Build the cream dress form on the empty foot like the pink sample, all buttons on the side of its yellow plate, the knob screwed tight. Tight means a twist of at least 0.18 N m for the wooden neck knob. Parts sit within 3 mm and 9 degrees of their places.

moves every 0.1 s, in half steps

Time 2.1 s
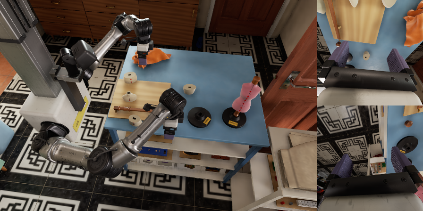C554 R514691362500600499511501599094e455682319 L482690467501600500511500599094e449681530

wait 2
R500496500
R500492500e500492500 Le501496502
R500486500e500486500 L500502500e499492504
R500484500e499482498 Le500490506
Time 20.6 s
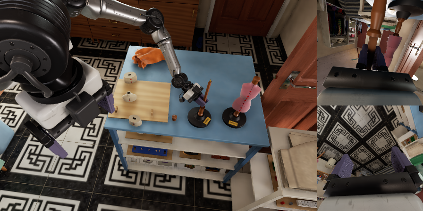C554 R469576297500600499560501580094e397567290 L564720412574533441563501578015e492648486

hold
hold
L499502502502500499515
hold
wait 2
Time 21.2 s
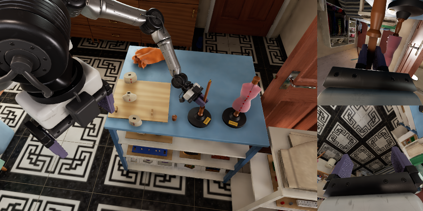C554 R469576297500600499560501580094e397567290 L564720412574533441562501578021e491648486

hold
hold
L492494508500500500520
L471486524
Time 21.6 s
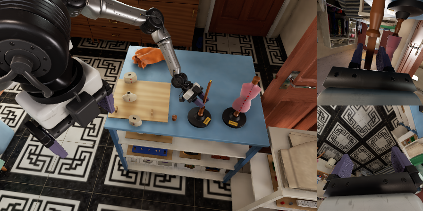C554 R469576297500600499560501580094e397567290 L563720412574533441563500578039e491648486

L450482543503500503500e492462554
L429484553506504507500e489452565
L418490558509508512540e486448570
L409506560516514520540
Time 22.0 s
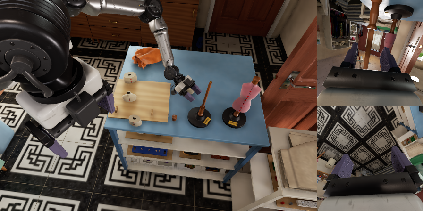C554 R469576297500600499560501580094e397567290 L550717423571539441564500577059e489639499

L404514559521516523535
L404518558523518525500
L402522560525518524500
L403520564525518524500
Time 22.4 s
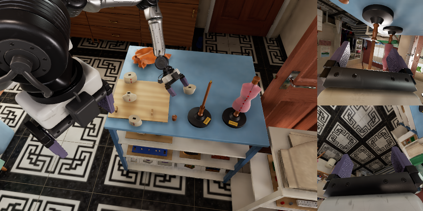C554 R469576297500600499560501580094e397567290 L530720435555559441573500569094e485629511

L402520564527518524500
L401518562527518524500e487456528
L403518562527518524500e488460524
L403518562529518521500e487466522
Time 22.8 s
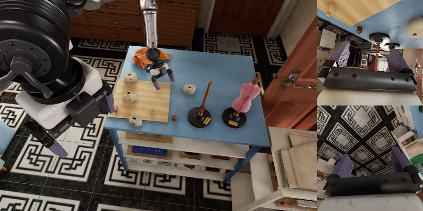C554 R469576297500600499560501580094e397567290 L510724448538577449580500559094e481620518

L402520564531518521500
L401520562530518519500
L402518564530518519500
L400518567532516518500
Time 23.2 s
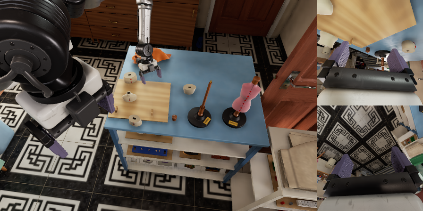C554 R469576297500600499560501580094e397567290 L489727461521591463587500549094e478616522

L402516566531516516500
L402516566531518516500
L406516565531518514500
L406516565533516514500
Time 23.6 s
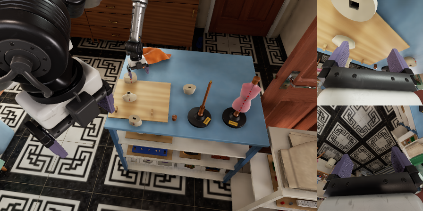C554 R469576297500600500560501580094e397567290 L469731475507598483592500538094e475615524

L418514556528514511500
L439510542521512509500
L465508524514508505500
L484504511e496506501
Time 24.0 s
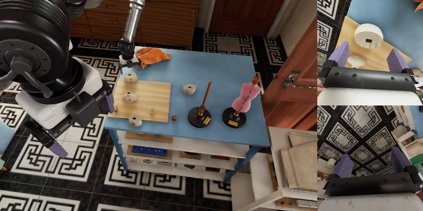C554 R469576297500600499560501580094e397567290 L456733484500600498595501530094e476617523

hold
hold
hold
L502524499
